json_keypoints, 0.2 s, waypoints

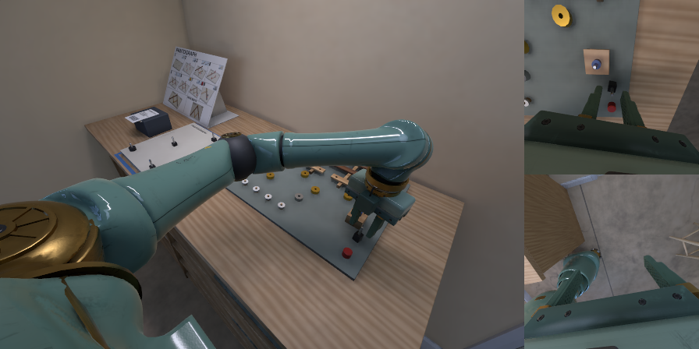R 381 -469 1098, 0 0 -100, 0 -100 0, 110. L 537 102 911, 0 0 -100, -20 -98 0, 34. Base. Camera 159 59 1310, 56 53 -63, 69 -73 0
{"right": {"points": [380.7, -469.3, 1218.0, 380.7, -404.3, 1098.0, 380.8, -534.3, 1098.0]}, "left": {"points": [537.4, 101.7, 1031.0, 531.9, 75.7, 910.9, 542.4, 128.4, 911.1]}, "base": [0.0, 0.0, 0.000]}

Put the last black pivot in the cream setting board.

{"right": {"points": [380.4, -469.6, 1217.9, 380.5, -404.7, 1097.9, 380.6, -534.7, 1098.0]}, "left": {"points": [537.3, 101.4, 1002.7, 532.6, 75.3, 882.6, 542.5, 128.2, 882.8]}, "base": [0.1, -0.5, 0.000]}
